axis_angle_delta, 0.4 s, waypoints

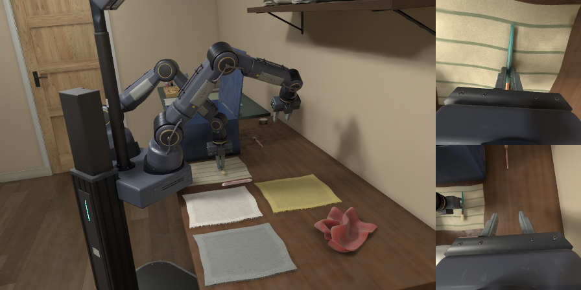R 524 -403 245, 34 47 -82, 80 -59 0, 45. L 377 -160 22, 8 11 -99, 80 -59 -1, 9. Base. Camera -830 -1298 711, 68 65 -33, 66 -74 -8

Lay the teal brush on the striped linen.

left position: 0.3 -0.3 -0.4; rotation: -0.25 -0.97 -0.01 0.7; gripper: 0.6
base: 0.0 0.0 0.0
